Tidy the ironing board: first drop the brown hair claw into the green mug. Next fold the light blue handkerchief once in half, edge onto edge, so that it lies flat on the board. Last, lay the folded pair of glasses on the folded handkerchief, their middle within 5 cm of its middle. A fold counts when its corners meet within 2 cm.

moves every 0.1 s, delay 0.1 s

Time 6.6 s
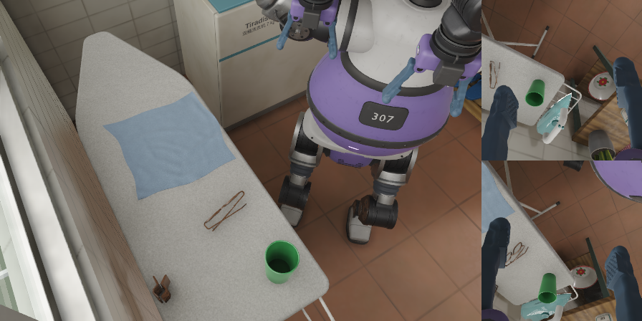C558 R535656418500600500597500474100e473614467 L577637363500600500597500475100e654598379

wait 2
R502500500500501498500
R505499499500503495500
R507499498501504492500e498503504
R509498497501506489500e498504507
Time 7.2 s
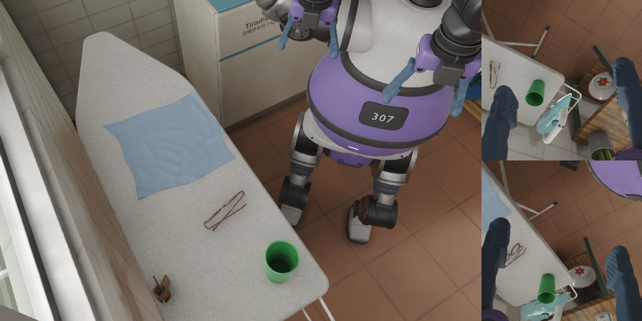C558 R536656417504600500596496472100e472615467 L577637363500600500597500475100e654598379

R512496495501508486500e497506508
R515493493501510483500e496507507
R516490491501512479500e494510510
R517486488501514476500e494512511
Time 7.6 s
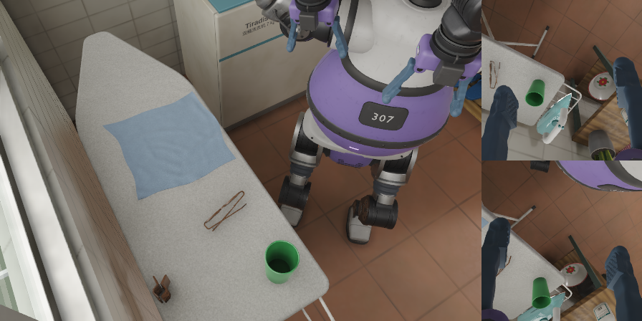C558 R542654415525597500589477461100e471617470 L577637363500600500597500475100e654598378

R516481484502516473500e493513511
R514475480502518471500e493515511
R510469476503520468500e492517511
R504464471504521465500e492519511
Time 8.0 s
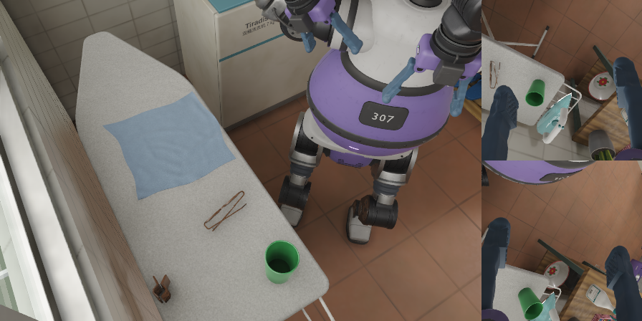C558 R549646408560580492561448441100e469622475 L577637363500600500597500475100e654598379

R495459466505523463500e492520511
R484456462507524461500e491523510
R472455458508525459500e491524508
R458458454510526458500e491525507
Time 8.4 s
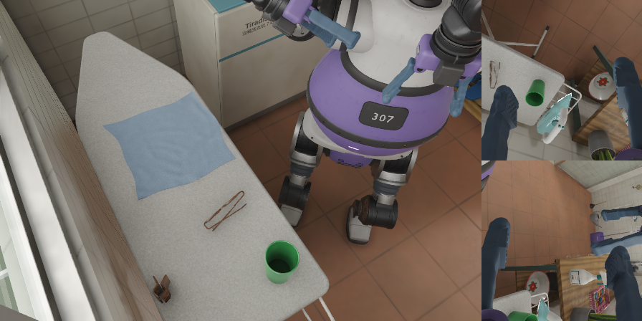C558 R546628393588538470502435424100e465631479 L577637363500600500597500475100e654598378

R444465452512527456500e491528506
R432475451514527455500e491529504
R421487450516526454500e492527501
R407498450518527451500e492530498
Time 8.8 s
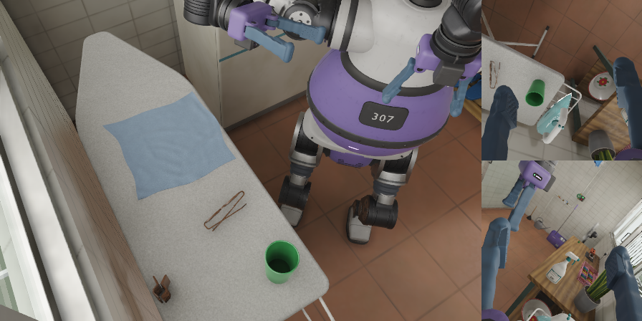C558 R527613375581494441443464426100e461642482 L577637363500600500597500475100e654598378

R392505454518527446500e491536495
R380510461516526441500
R379518467514523439500
R390530470513519439500
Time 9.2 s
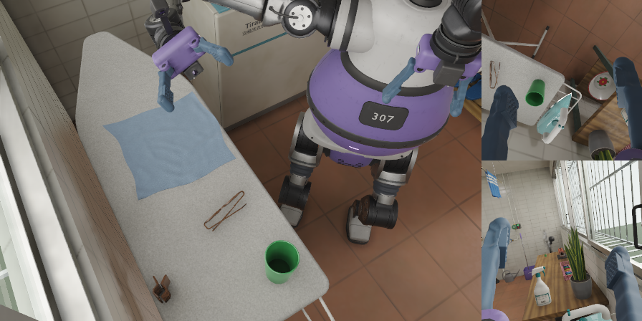C558 R482613355533467411420541456100e458656479 L577637363500600500597500475100e654598378

R408544471513515440500e493532469
R428555470514513441500e495527465
R450560468514510444500e497520462
R472561468515508448500e499513461
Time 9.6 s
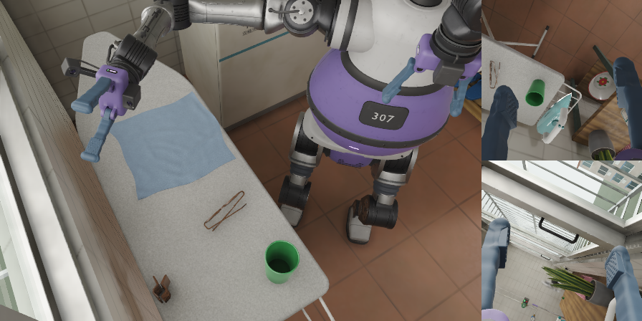C558 R437630342481483403482597486100e455669467 L577637363500600500597500475100e654597378

R490558469516507451500e501508461
R506552472517506455500e502500459
R517544475518504461500e504496462
R523534480517504467500e505492465
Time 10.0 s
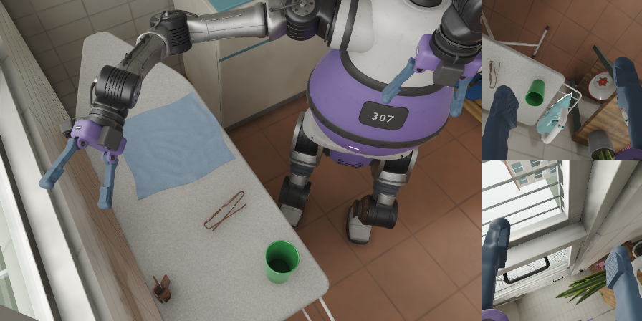C558 R428659326475531408564577509100e455673450 L577637363500600500597500475100e654598378

R526525484517504471500e506487466
R525517488516504476500e507486470
R524510491515504480500e507484473
R521505495514504484500e508483477 Le500500501
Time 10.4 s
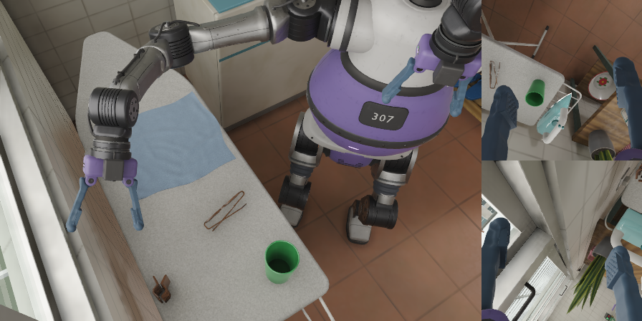C558 R439671318492561421591537519100e458668435 L577637363500600500597500475100e654598379

R519501497513505487500e508482480
R517498499511505489500e507483483
R515496500510504491500e507485485 Le500502499
R512496501509503493500e508489488
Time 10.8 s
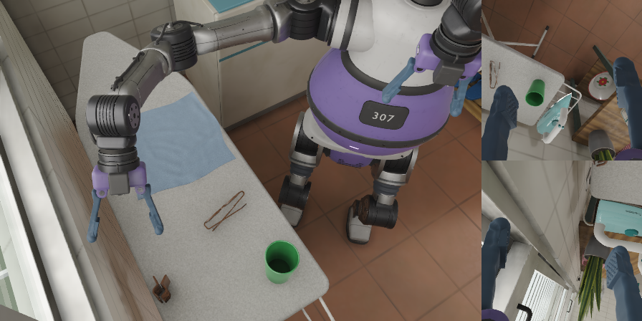C558 R447672317502576435598512517100e461660426 L577637363500600500597500475100e654596379

R509495501507503495500e506488491
R507495502505502496500
R506496502503501497500
hold
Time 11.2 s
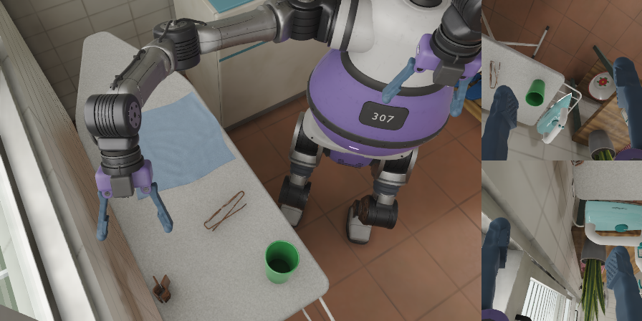C558 R452670317506582443599502513100e464655421 L577637363500600500597500475100e654597378

hold
R500500500501500500500
hold
R500500500
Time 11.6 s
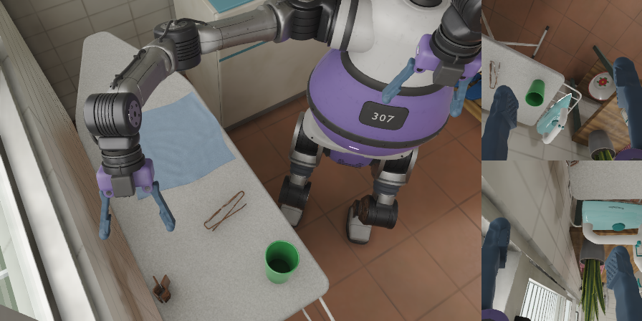C558 R453670318507583445599500513100e464655420 L577637363500600500597500475100e654597378

R500503500500500500460
R500515497500500500460
R500528495500500500460
R500538493499500500473
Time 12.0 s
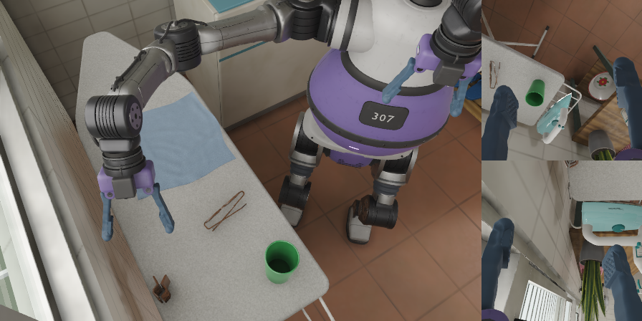C558 R453671317507583445599500513094e464656420 L577637363500600500597500475100e654597378

R501543492
R501546491e499515500
R501546491
R502547491
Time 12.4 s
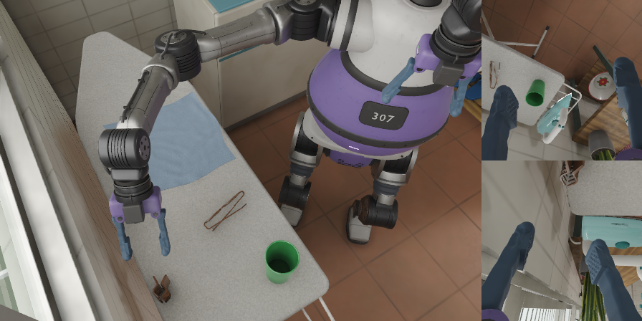C558 R453691314507583444599500513057e463663421 L577637363500600500597500475100e654597378

R501547491
R500545491
R501542491
R502536490
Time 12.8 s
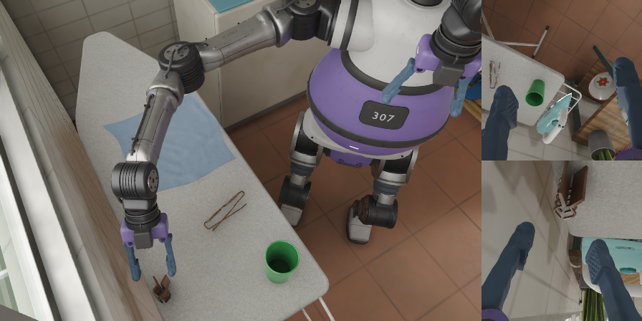C558 R453712310507583444599500513057e465672419 L577637363500600500597500475100e654597378

R502529489
R501521490
R501515492
R501507496
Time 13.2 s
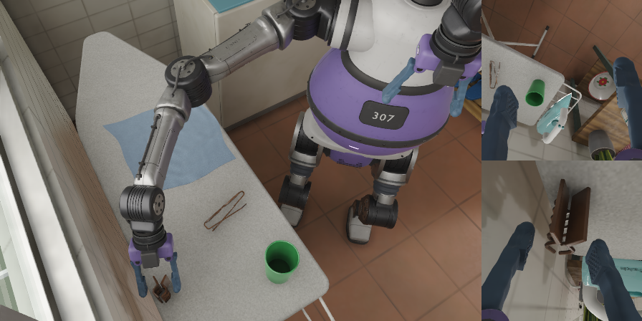C558 R454725305507583444599500513057e469678414 L577637363500600500597500475100e654597378

R500502499
hold
hold
R500500500500500500460
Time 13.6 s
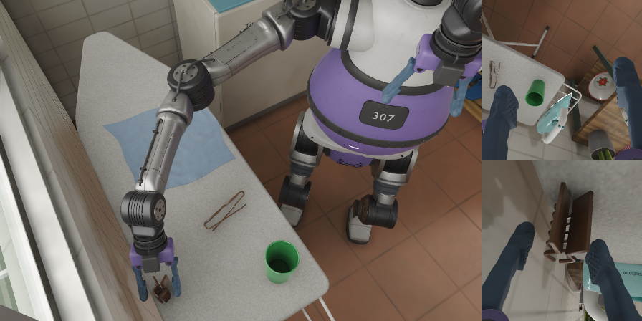C558 R454727304507583444599500513057e470678412 L577637363500600500597500475100e654597378

R500500500500500500460e498495499
R500500500500500500460e498495499
R500499500500500500462
hold
